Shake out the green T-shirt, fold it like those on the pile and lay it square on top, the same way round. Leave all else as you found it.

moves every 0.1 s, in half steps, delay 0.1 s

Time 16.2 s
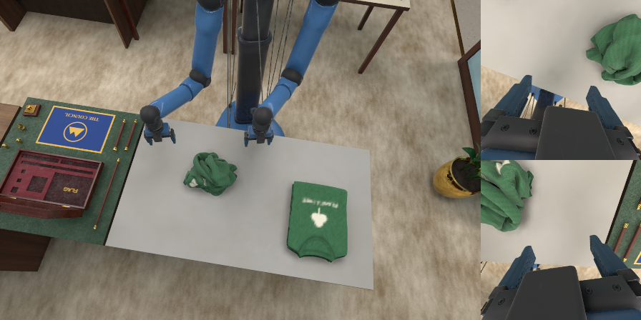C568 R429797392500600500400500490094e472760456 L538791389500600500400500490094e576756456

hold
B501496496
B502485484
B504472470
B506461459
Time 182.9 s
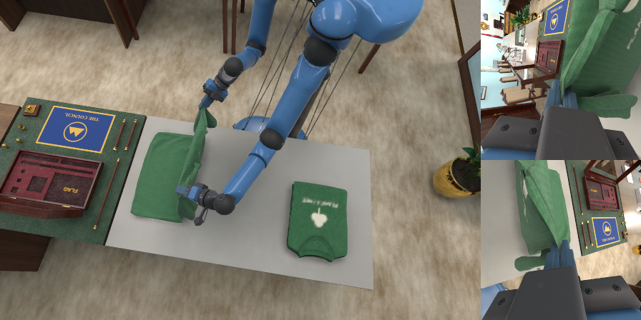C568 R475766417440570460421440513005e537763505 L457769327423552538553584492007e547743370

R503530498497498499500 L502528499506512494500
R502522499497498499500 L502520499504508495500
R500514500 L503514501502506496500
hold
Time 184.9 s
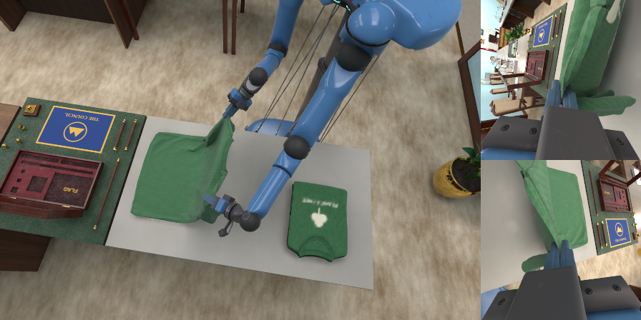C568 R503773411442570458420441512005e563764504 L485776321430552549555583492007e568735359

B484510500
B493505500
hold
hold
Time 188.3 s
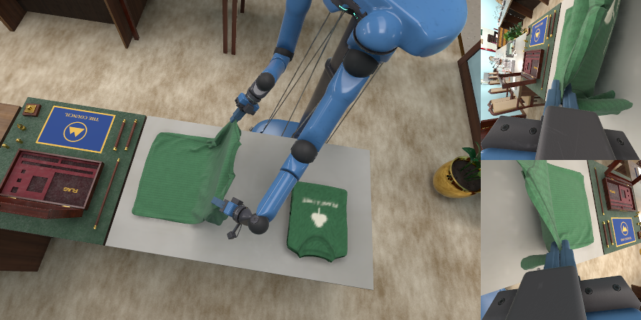C568 R509782410442570458420441512005e572772503 L491785320430552549556583491007e576743357

R500544500e501540502 L500544500e500540500
R501536502e500540500 L502538499e500540500
R501538502e500540500 L503538501e500540500
R501538502e500540500 L501536502e500540500
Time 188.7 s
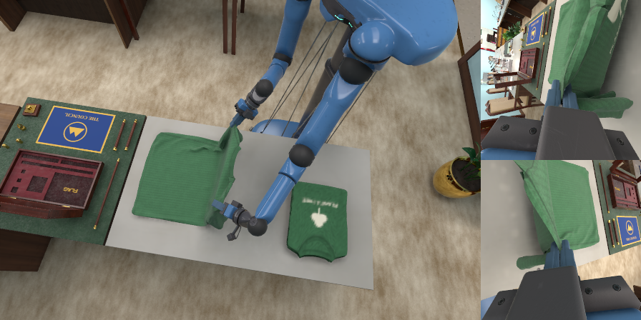C568 R509792410442570458420441512005e572781503 L491795320430552549555583492007e576752357

R500538500e500540500 L500538500e500540500
R500536500e499540498 L500538500e500540500
R500534500e499540498 L500536500e500540500
R502528499e498540497 L500526500e501542502
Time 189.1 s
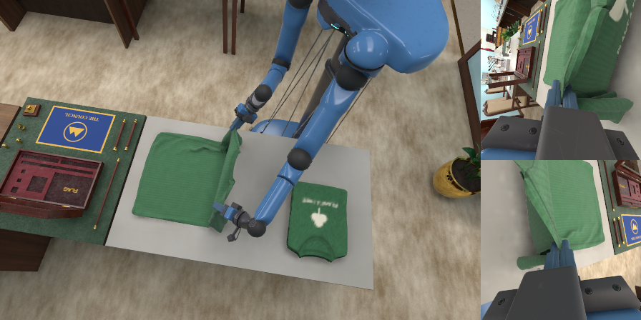C568 R509800410442570458420441512005e572789503 L491803320430552549556583491007e576761357

R502514499e498524497 L500512500e501528502
hold
R501498502
hold
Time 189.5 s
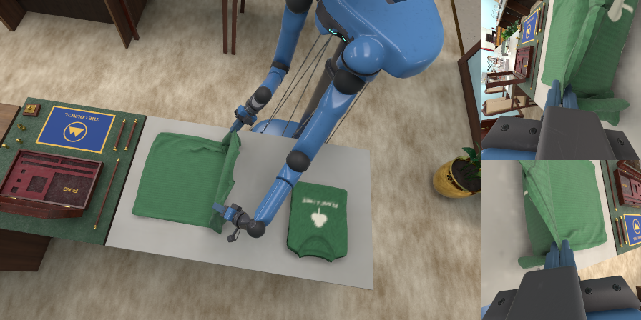C568 R509802410442570458420441512005e572793502 L491805320430552549556583492007e577764357

hold
hold
hold
hold
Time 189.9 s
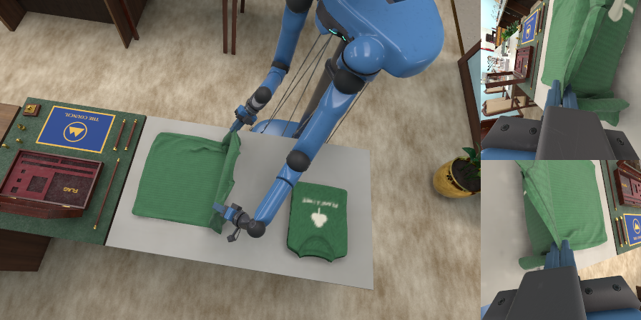C568 R509802410442570458420441512005e572793502 L491805320430552549556583492007e577764357

L501500502
hold
hold
R500500500
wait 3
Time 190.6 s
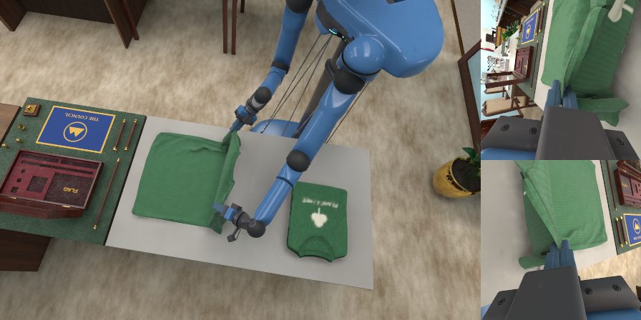C568 R509802410442570458420441512005e572793502 L491805320430552549556583492007e577764357

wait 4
B497502500
B487506500
B476512500
B467517500
B464518500
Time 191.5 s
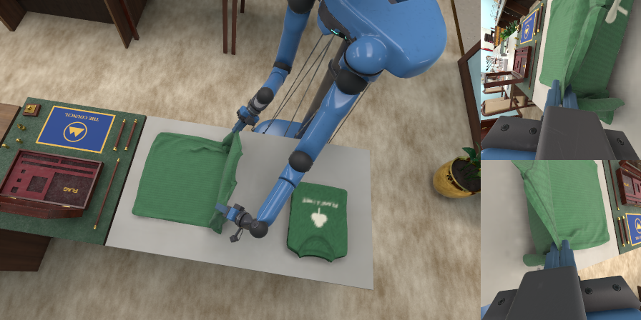C568 R516803409443570458420442512005e582793501 L498806319430553549556582491007e587764356

B466517500
B475513500
B487507499
hold
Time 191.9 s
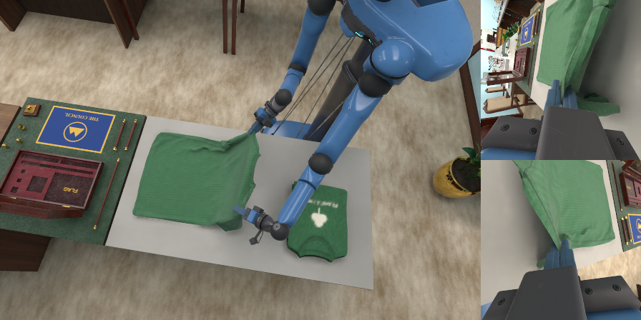C568 R533801407441570458421441512005e594793499 L515804317429551549555583492007e599764354

hold
hold
hold
hold
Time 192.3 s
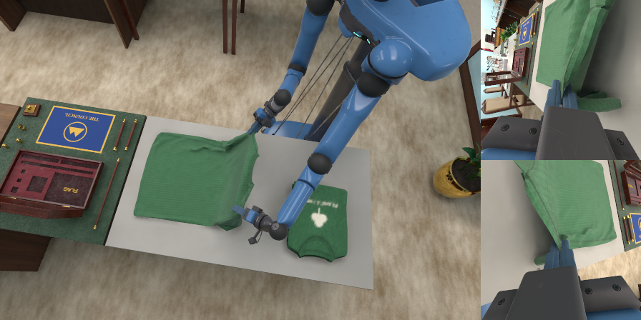C568 R531802408442570458420442513005e595793500 L513806318430552549556583491007e599764355

hold
hold
hold
hold
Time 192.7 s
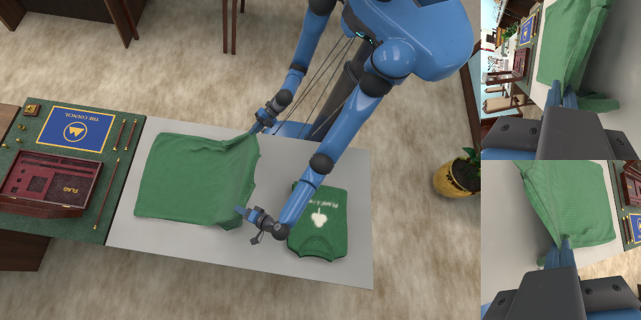C568 R532802407442570458420441513005e595793499 L514805317430552549555583491007e599764354

hold
hold
hold
hold
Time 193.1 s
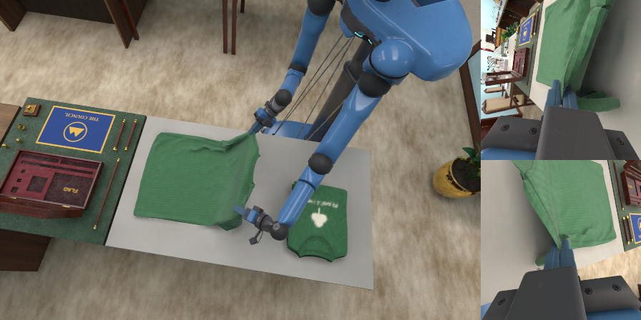C568 R532802408442570458420441513005e595793499 L514805317430552549556583491007e599764354

hold
hold
hold
hold
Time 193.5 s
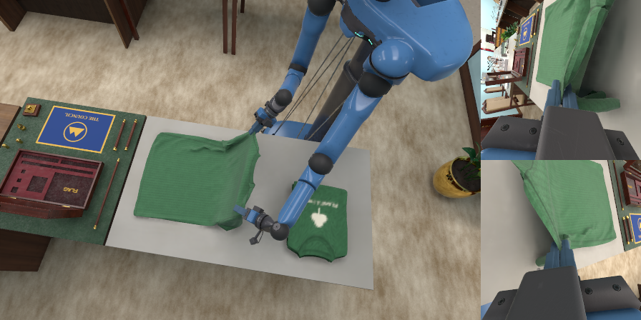C568 R532802408442570458420441513005e595793499 L514805317430552549556583491007e599764354

hold
hold
hold
R504506500501500497500 L504504500500498500500
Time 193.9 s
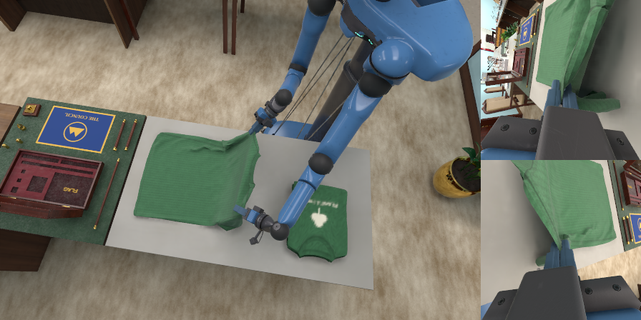C568 R532802408442570458420441513005e595793499 L514805317430552549555583491007e599764354

R509512500500500496500 L508510498499496498500
R514518497501502493500 L512518498501494497500
R520526495501502490500 L516522496501492497500
R523532496503502489500 L520528495500492496500
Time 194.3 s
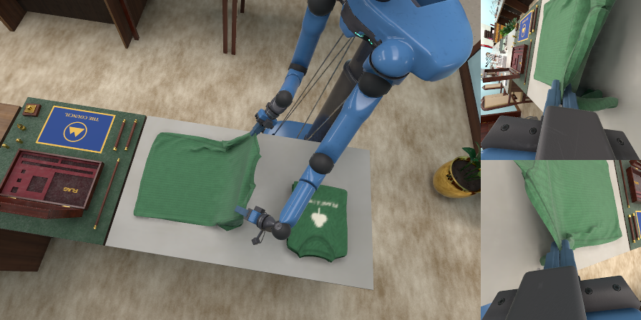C568 R535806407445573459417445513005e595793499 L516809317429553546557582494007e602767356

R524536498504502486500 L523530496500490496500
R525536495502502487500 L522532494500490496500
R525536495502504487500 L522532494500490496500
R524534498502502487500 L521532497500490496500
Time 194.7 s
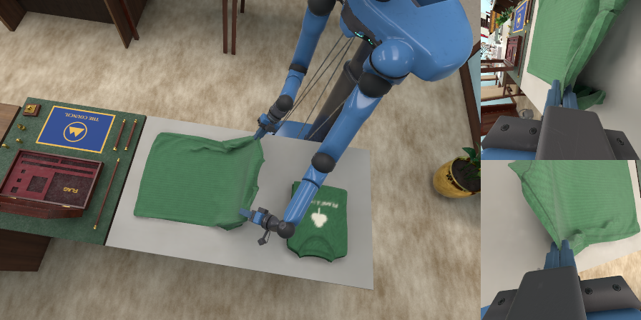C568 R540815406452579462413453514005e595793499 L521816316427556540560580498007e605771359

R524534498502502487500 L520532495501490497500
R526536497504502486500 L522532494501490497500
R528536496504502486500 L523532496500490496500
R528536496502502487500 L523532496500488496500
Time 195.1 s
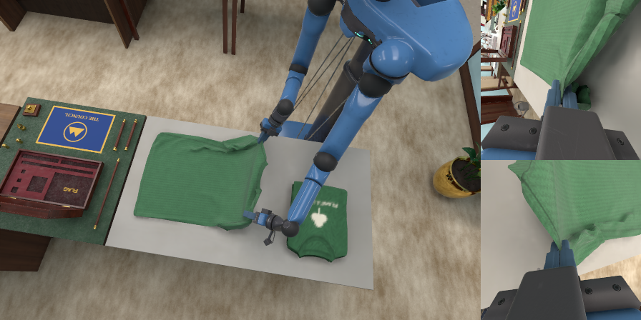C568 R545822405458584465409461514005e596793499 L525822315426557536562578503007e608774361

R528536496502502487500 L525532495500490496500
R526536497502502487500 L523532496500490496500
R523534496503500489500 L521534497500490496500
R518536499503500489500 L517534497498490497500
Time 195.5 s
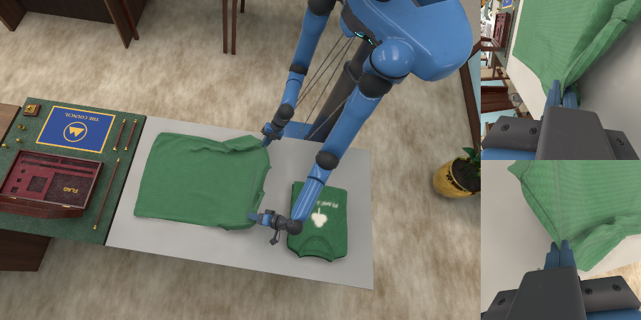C568 R551831404467588467406470515005e596792498 L531831314425560529564576508007e612778365

R513538499503502489500 L512534498498490497500
R509538500501502490500 L508536498500492496500
R506538499501500493500 L506538499501494495500
R503538501501500495500 L504536500500496496500
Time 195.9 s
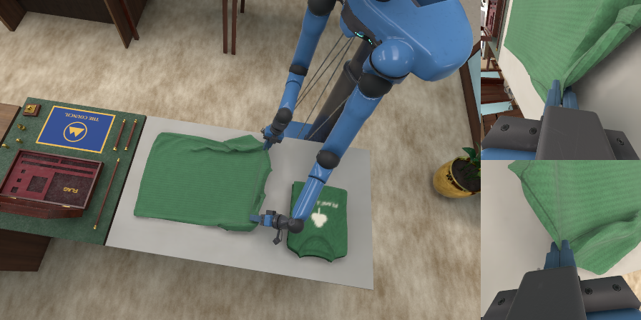C568 R554840404473591469404476515005e595792498 L533839313426562524566574512007e613779366

R503534501501500495500 L504532500498496497500
R503526501 L502524499499496498500
R501516502499500498500 L500516500501498497500
R501508502 L500508500
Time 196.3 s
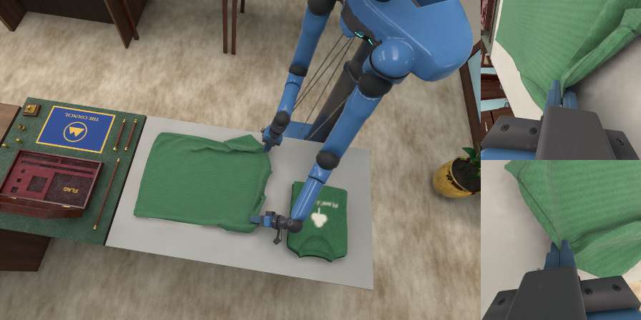C568 R554846404475592469403479515005e595792498 L534845313426564523567573514007e613778365

hold
hold
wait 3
R501500497 L502500499
hold
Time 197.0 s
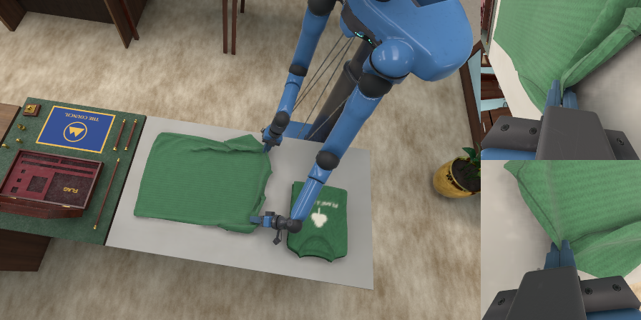C568 R554846404475592469403479515005e595792497 L534845313427564522568572514007e612778365

hold
hold
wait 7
R500498500500500500521 L500498500500500500517
L500496500
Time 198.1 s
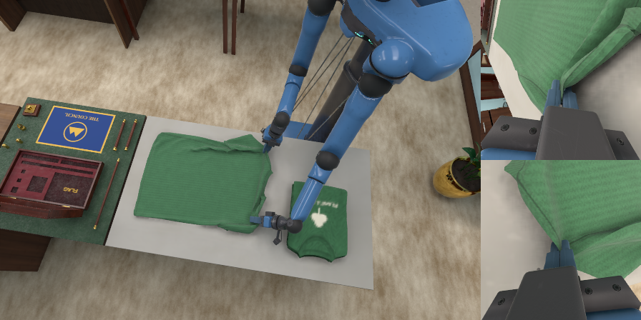C568 R554846404475592469403479515005e595792497 L534845313427564522568572514007e612778365

L502494499
hold
L503496501
R503498501 L504496500
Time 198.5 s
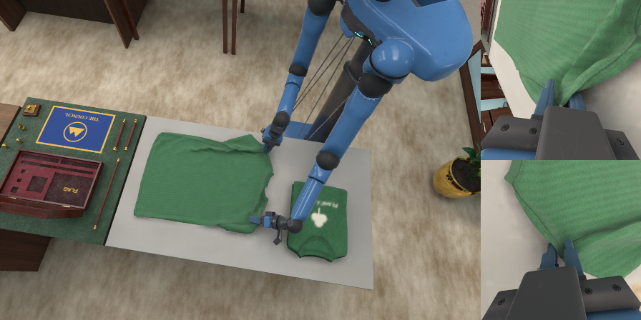C568 R554846404475592469403479515026e595792497 L534845313427564523568572514024e613778365

hold
L503498501
R503498501 L504498500
R504498500 L506498499
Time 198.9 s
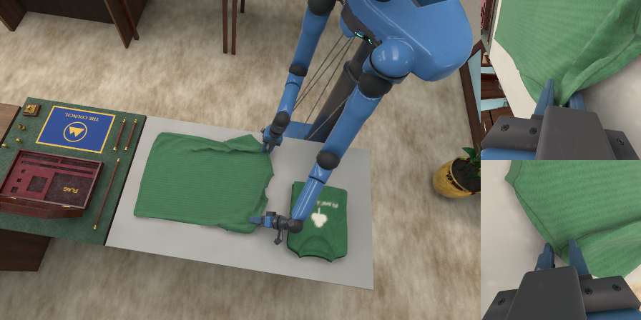C568 R554846404475592469403479515026e595792498 L535844313427564522568572514024e613778366

R506498499 L506498499
R507496501 L509496500
R506490503 L514492497
R508484507 L520490495
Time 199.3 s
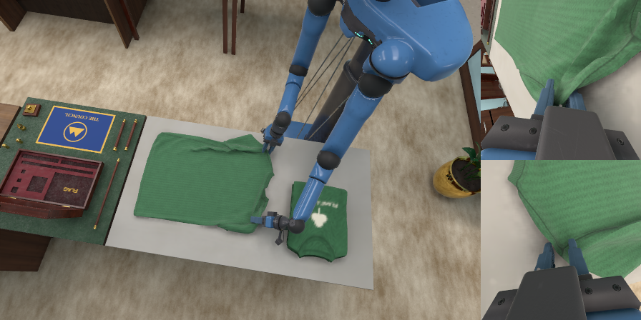C568 R556845404475592469403479515026e596792498 L537843312427564523568572514024e615779366

R510478510 L524486493
R510476510 L526482492
R509474508 L525478491
R508474509 L521478493500498500500
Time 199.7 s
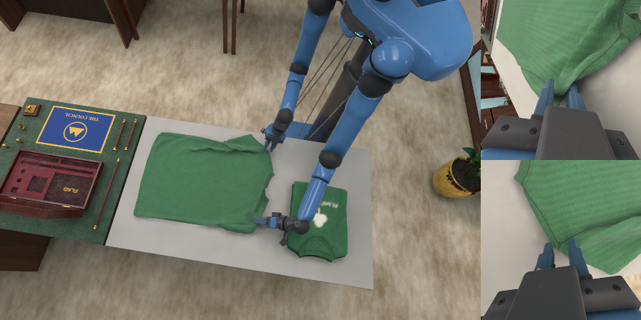C568 R558840406475592469403479515026e596793500 L542840311427564522568572514024e618781368

R504476507502500499500 L516480496502496499500
R502476503503502501500 L511480499502490496500
R498478501504504500500 L506480499506482490500
R496480500506506499500 L506480499508474486500
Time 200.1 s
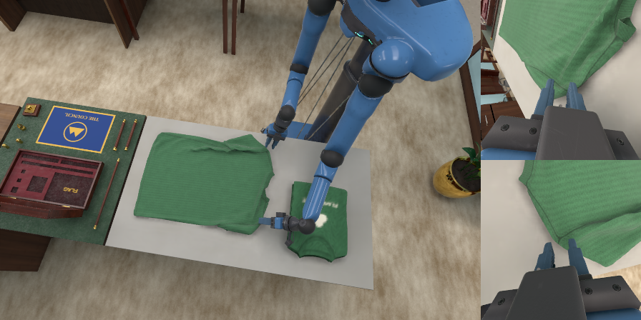C568 R559835407475592470404479516026e597793500 L545836310427565520568571517024e620782370

R490480499508506498500 L505480501507472484500
R487480498508506498500 L506480506509472483500
R485482497506506499500 L506478506509472483500
R484480496506506499500 L507478508509470483500
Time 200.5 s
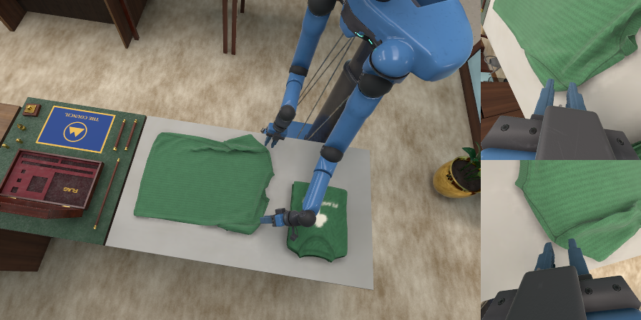C568 R556831407475594477404479519026e595792494 L547831310433574508570560538024e621786378

R484480496508506498500 L507476508510470485500
R484480496508506498500 L508476509510472485500
R481480495507506501500 L505476509507472484500
R479478496507506501500 L505478509509472483500
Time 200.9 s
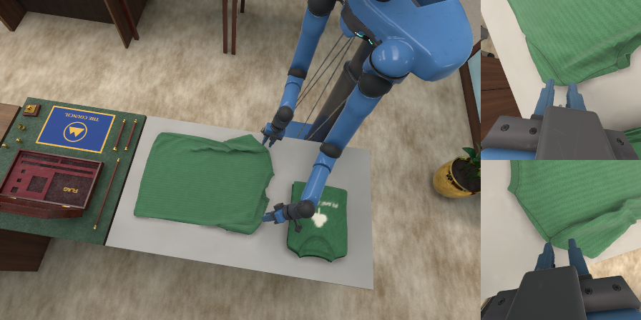C568 R553826406475595483405479522026e592790488 L548826312441581499566548558024e621788382

R481478495505508497500 L507478508510472485500
R480478493505508497500 L505476509509470488500
R480478493503508498500 L502476508510470490500
R480476493501508497500 L499476507512470489500
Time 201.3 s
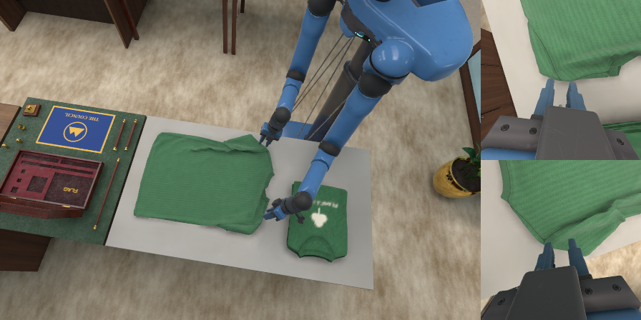C568 R549822404476596488406479526026e590788483 L549821314450586493557538573024e620788384

R477476492500508496500 L499476507511468491500
R476476491500508496500 L498476508511468491500
R476474491500510496500 L496476509511468491500
R473474490501510497500 L494474510511468491500
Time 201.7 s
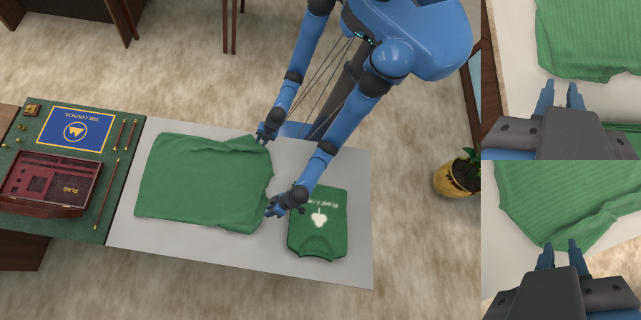C568 R543816402478597490407482533026e585785477 L549815316460591490537526589024e617787383

R471476489501508497500 L494474510511470491500
R470474487500508496500 L493476508512470493500
R470472487500510496500 L491474508512468493500
R470472487501510497500 L490474510511468491500
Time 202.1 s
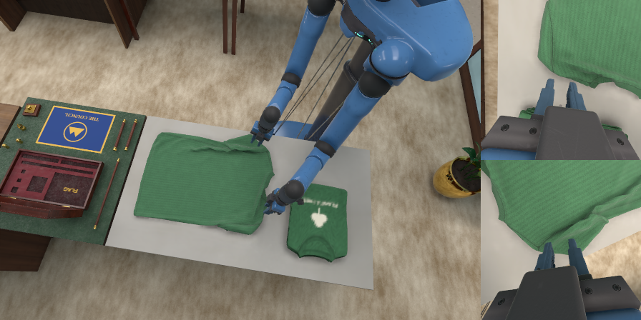C568 R536810400481598492409485540026e580781471 L548810317468594489515516598024e612785381

R468474488501508497500 L490474510511468491500
R467472487500508496500 L490474510511470491500
R464470486500510496500 L488474511511470491500
R467474487501508497500 L487476510511470491500
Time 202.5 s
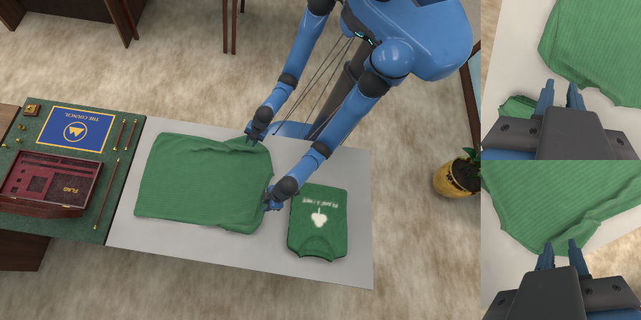C568 R530805397483598493412487545026e576778466 L546805320476597490494509599024e608783379

R482484492499504498500 L491486505506482494500
R494494497 L499496503
hold
hold
